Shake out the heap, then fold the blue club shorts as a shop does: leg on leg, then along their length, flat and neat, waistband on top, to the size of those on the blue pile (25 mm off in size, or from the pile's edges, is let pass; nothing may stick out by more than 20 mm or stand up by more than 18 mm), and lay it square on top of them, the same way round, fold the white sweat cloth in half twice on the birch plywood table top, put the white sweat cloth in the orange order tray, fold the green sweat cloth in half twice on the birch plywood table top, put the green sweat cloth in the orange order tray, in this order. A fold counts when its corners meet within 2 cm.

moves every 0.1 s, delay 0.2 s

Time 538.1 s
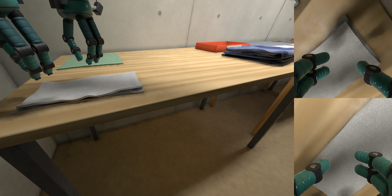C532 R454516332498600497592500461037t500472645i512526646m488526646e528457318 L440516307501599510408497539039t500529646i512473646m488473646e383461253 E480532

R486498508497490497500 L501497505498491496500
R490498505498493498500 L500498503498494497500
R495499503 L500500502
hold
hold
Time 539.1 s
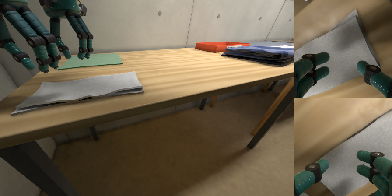C532 R448515336504599491597494476039t500471645i512528647m488528646e514458313 L441515311507600507403506525039t500529646i512473646m488472646e384462255 E480532

B527472500
B527472500
B524475500
B518482500
B510491499
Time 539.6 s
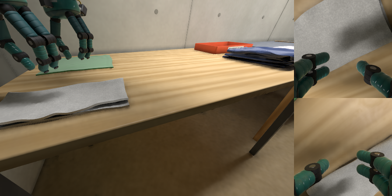C532 R454516342504599490597494476039t500471645i512528647m488528646e520459317 L447517316507600506403506525039t500529646i512473646m488472646e390463260 E480532

L499499498 B502496503
B498495515
B498489529
B499482542
B500476554
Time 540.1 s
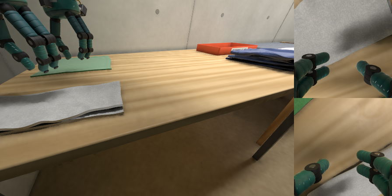C532 R445518332505599491598494479039t500471645i512528647m488528646e512461310 L439519306507600507403506522039t500529646i512473646m488472646e384465249 E480532

R501500501 B500473563
B500470570
B500469573
B500469573
B500471569
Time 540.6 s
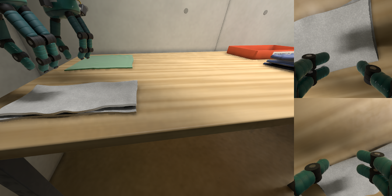C532 R446517333505599491598493482039t500471645i512528647m488528646e513460313 L441517307507600507402506519039t500529646i512473646m488472646e387464248 E480532

B499473564
B499477556
B499481545
B500486532
B500493518
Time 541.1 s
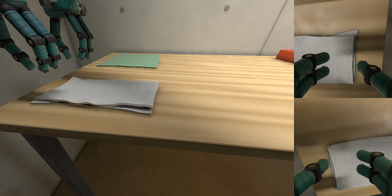C531 R445518335504599490597494478039t500471645i512528647m488528646e511460311 L439518309507600506403506523039t500529646i512473646m488472646e382465252 E480532

hold
hold
hold
hold
hold
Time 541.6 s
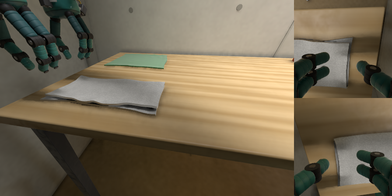C531 R447518336504599490596494474039t500471645i512528647m488528646e513460311 L441518311507600506404506526039t500529646i512473646m488472646e382465256 E480532

hold
hold
R500509500 L500509501
R500518501 L500517502
R500522502 L500522502
R499521502 L499521502
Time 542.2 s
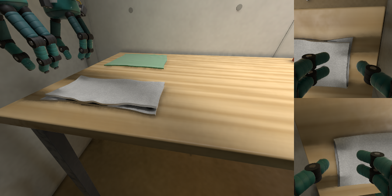C531 R447522336504599490596494474040t500471645i512528647m488528646e513463311 L441521311507600506404506526039t500529646i512473646m488472646e383467256 E480532

R499522501 L500521501
R499520500501500500500 L500520501
R500512500 L500513501
hold
hold
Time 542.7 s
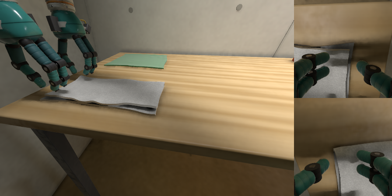C531 R447532337504599491596494474040t500471645i512528647m488528646e512468310 L440532312507600506404506526039t500529646i512473646m488472646e383472256 E480532

R500500500
hold
R500502500 L500502500
R500504500 L500503500
R500505500 L500504500500501500500
R500504500 L500504500
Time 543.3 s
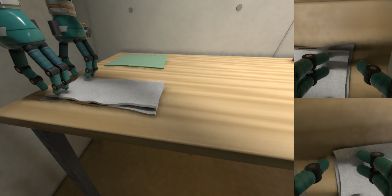C531 R447533337504600491596494474040t500471645i512528647m488528646e512468310 L440532312507600506404506526039t500529646i512473646m488472646e383472256 E480532

R500504500 L500504499
R500505500 L500504499
R500505500 L500504500
R500505500 L500505500
R500506500 L500506500
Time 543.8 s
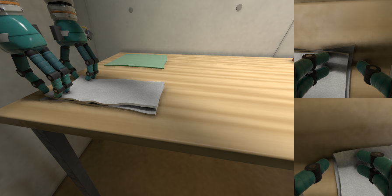C531 R447535337504600491596494474039t500471645i512528647m488528646e512469310 L440534312508600506404506527039t500529646i512473646m488472646e383473256 E480532

R500500500 L500500500
Li500499501
Rm500501501 Li500498501m500499501
Ri500501500
hold
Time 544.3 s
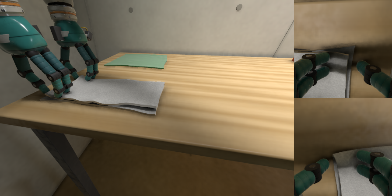C531 R447535337504600491596494474039t500471645i512528646m488528647e512469310 L440534312508600506404506527039t500529646i512472646m488472647e383474256 E480532

Lm500499500
Rt500504500i500497500m500496500 Lt500496500i500503501m500504500
Ri500496500m500495500 Lt500495500i500504500m500506500
Rt500504500i500496500m500495500 L499501500t500495500i500505500
R499501501t500504500i500496500m500495500 L499501500t500495500i500506500m500506500
Rt500504500i500496500m500495500 Lt500495500i500505500m500506500
Rt500504500i500496500m500494499 Lt500495500i500505500m500506500
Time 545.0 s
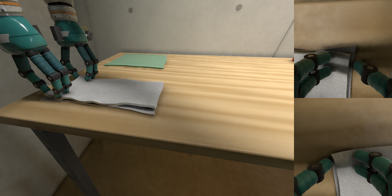C531 R447535337504599491596493474031t500476645i512524646m488524647e511470310 L440534312508600506404506527029t500523646i512476647m488477647e383474256 E480532

Rt500504500i500496500 L499501500500500500500t500495500i500505500m500506500
R500502500t500504500i500496500m500495500 L499502500t500495500i500505500m500507499
Rt500504500i500496500m500496500 Lt500495500i500505500m500507499
Rt500504500i500496500m500496500 Lt500495500i500505500m500507499
R499502501t500504500i500496500m500495500 Lt500495500i500505500
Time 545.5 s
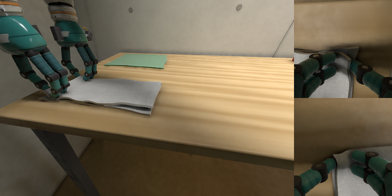C531 R447535337504599491596493474019t500482645i512519646m488518647e512470310 L441534312508599506404506527013t500515646i512483647m488486647e383474255 E480532

Rt500504500i500496500 L499503501t500495500i500505500m500505500
Rt500504500i500496500m500495500 Lt500495500i500505500m500505500
Rt500504500i500496500m500495500 L499502500t500494500i500506500m500505500
R499503500t500504500i500496500m500495500 Lt500494500m500506500
Rt500504500i500495500m500494500 L499503500t500494499i500507499m500507499
